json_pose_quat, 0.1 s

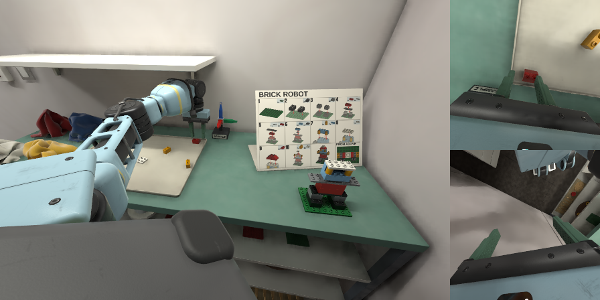R 270 -310 326, 0 0 -100, 0 100 0, 110. L 415 750 52, -2 -1 -100, -76 65 1, 42. Base. Head 60 33. Camera 178 78 427, 41 73 -55, 87 -49 0
{"right": {"position": [0.270, -0.310, 0.326], "rotation": [0.000, 0.000, 1.000, 0.000], "gripper": 0.110}, "left": {"position": [0.415, 0.750, 0.052], "rotation": [0.010, 0.416, -0.909, 0.000], "gripper": 0.042}, "base": [0.000, 0.000, 0.000], "head": [1.055, 0.578]}

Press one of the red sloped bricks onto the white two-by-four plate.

{"left": {"position": [0.412, 0.764, 0.048], "rotation": [0.008, 0.415, -0.910, -0.003]}}
